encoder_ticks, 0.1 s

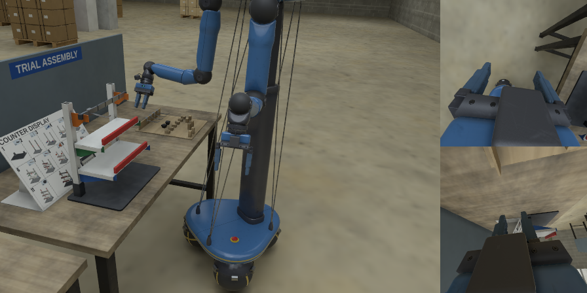R joints 52 -1 97 35 -97 87, 394 -405 903, 43 38 -82, -70 71 -4, 32. L joints 45 0 112 0 -92 6, 378 513 963, 24 25 -94, 77 -64 3, 94. Torso joints 787. Base. Camera 963 1387 1537, -47 -77 -42, -86 50 4
2634,2036,3155,2450,948,3043,32,2557,2045,3323,2044,1006,2112,94,787,0,0,2048

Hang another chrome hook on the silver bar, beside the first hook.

2715,2068,3084,2452,933,2954,32,2556,2045,3323,2043,1006,2113,94,787,0,0,2048
